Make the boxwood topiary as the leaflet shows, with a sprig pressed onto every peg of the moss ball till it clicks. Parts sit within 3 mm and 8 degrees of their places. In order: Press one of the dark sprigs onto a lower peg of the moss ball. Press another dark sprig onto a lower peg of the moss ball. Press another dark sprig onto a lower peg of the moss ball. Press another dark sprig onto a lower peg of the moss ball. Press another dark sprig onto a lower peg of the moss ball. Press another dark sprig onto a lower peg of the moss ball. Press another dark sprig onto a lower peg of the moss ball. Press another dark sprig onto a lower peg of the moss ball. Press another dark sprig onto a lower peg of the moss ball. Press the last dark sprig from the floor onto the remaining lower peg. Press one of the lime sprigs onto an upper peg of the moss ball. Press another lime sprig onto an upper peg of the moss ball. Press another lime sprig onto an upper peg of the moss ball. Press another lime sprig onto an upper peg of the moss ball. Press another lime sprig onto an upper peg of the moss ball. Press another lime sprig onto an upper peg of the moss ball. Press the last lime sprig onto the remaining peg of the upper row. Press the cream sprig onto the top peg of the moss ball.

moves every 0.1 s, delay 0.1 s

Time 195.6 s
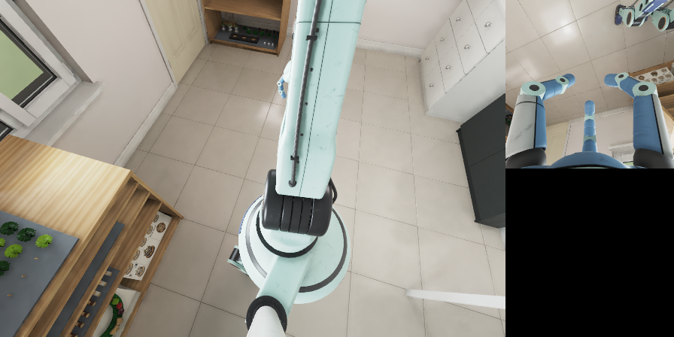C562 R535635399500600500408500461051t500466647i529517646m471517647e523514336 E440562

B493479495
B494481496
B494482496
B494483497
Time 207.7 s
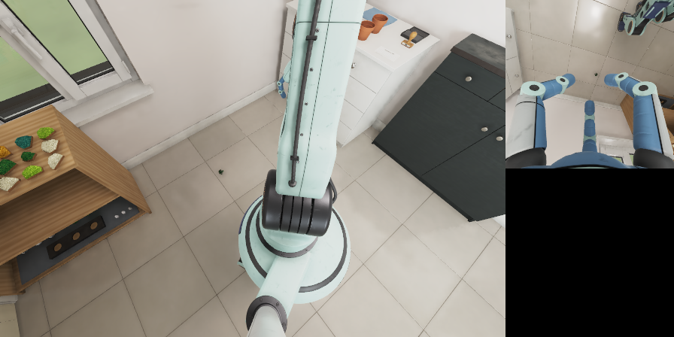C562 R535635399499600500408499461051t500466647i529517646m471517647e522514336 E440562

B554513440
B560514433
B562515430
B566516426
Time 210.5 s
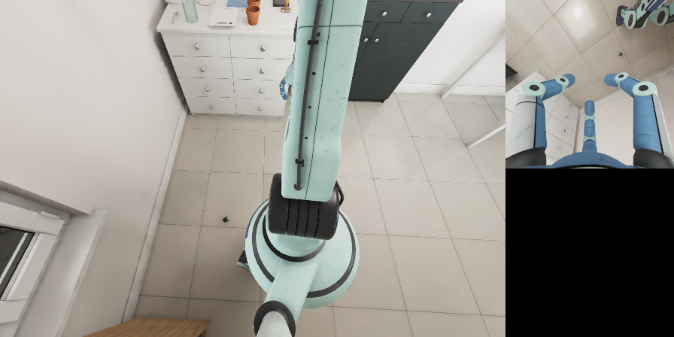C562 R537636398500600499408500461051t500466647i529517646m471517647e522515335 E440562

R499524500e497526499
R499525500e498526500
R499522501e498524500
R499521501e498523499
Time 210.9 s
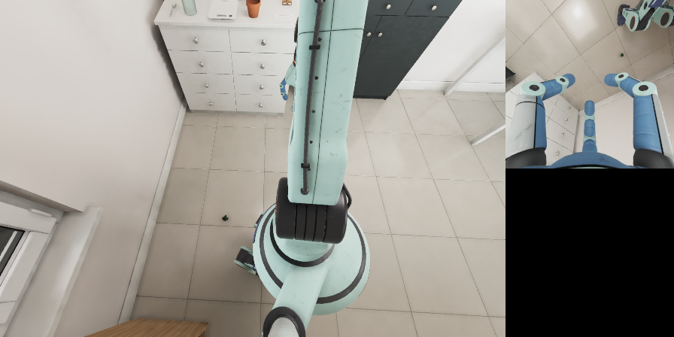C562 R537636398500600499408500461051t500466647i529517646m471517647e521516335 E440562

R499520500e498522498
R499520500e499521499
R499519500e499520500
R499519501e499520500
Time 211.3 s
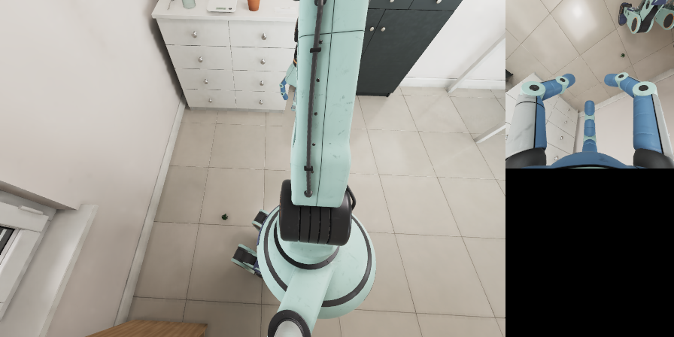C562 R537636397500600499408500461051t500466647i529517646m471517647e521516334 E440562

R500519501e499520500
R500521500e499521500
R500521500e499521500
R500521500e498521500
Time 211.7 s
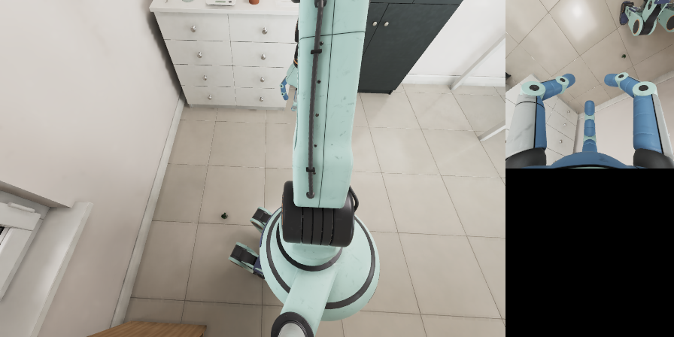C562 R538636397500600500408500461051t500466647i529517646m471517647e521517334 E440562

R499522500e498522501
R499521500e498520501
R500520500e498520501
R500521500e498521501
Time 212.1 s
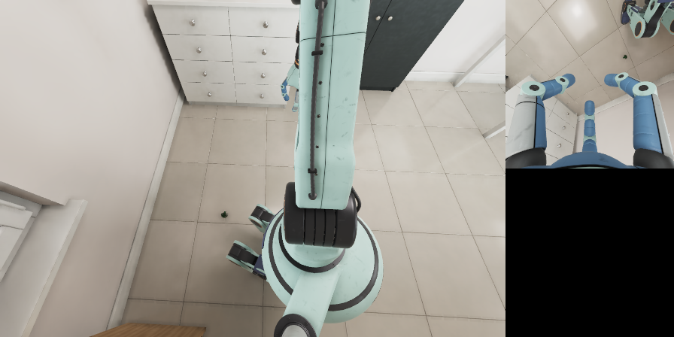C562 R539636397500600500408500461051t500466647i529517646m471517647e521517333 E440562

R500521500e497522501
R499522500e496522501
R499522501e496522501
R500522501e496522501
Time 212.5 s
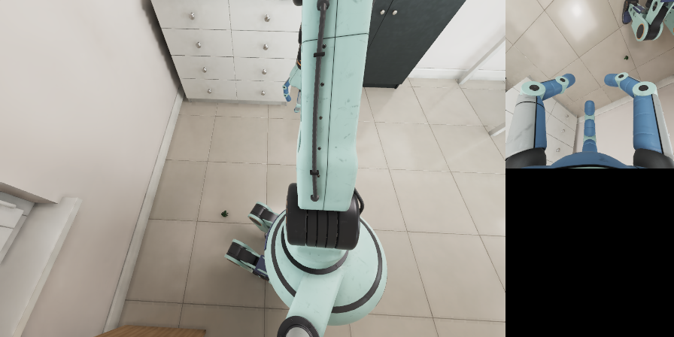C562 R540636396500600500408500461051t500466647i529517646m471517647e522517333 E440562

R500520500e496521501
R500519500e495521500
R500519500e495521500
R500520500e495521501
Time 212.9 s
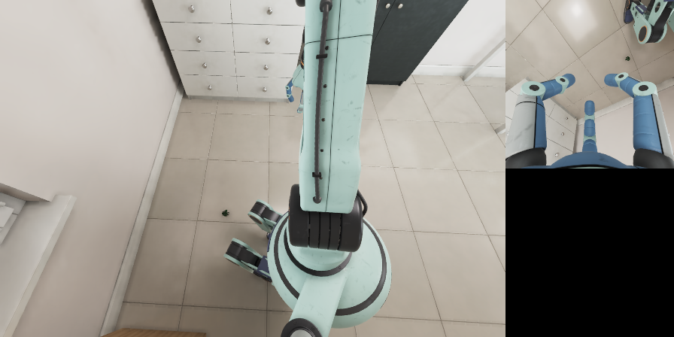C562 R543635394500600500408500461051t500466647i529517646m471517647e522516331 E440562

R500520500e495520501
R500520500e496520501
R500518500e496519501
R500517500e497518501
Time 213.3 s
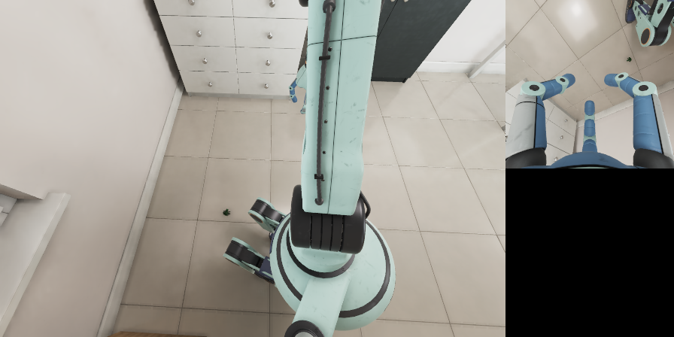C562 R546634393500600500408500461051t500466647i529517646m471517647e523516330 E440562

R500517500e497517501
R501515499e498516500
R501511499e499511499
R500507500e500507501
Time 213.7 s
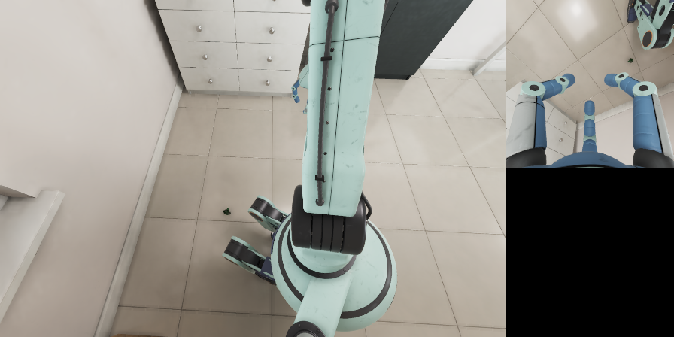C562 R547633391500600500408500461051t500466647i529517646m471517647e524515329 E440562

R500504500
R500502500
hold
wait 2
R498503502500501500500
